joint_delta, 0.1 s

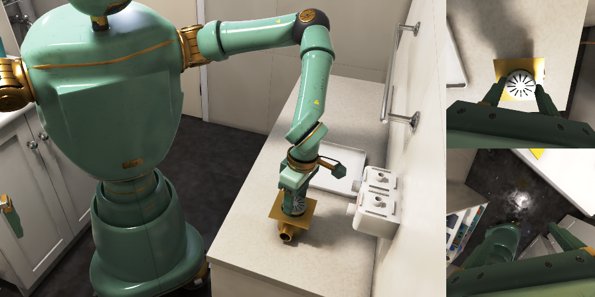R joints -15 127 27 116 -88 85 -166, 445 -330 229, 0 0 -100, 0 -100 0, 110. L joints -50 131 43 100 125 -73 86, 519 315 100, 0 -1 -100, 43 -90 1, 58. Torso joints 236. Camera 1015 -121 781, -70 34 -63, 44 90 -1

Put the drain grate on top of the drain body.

L496499498501494505500490
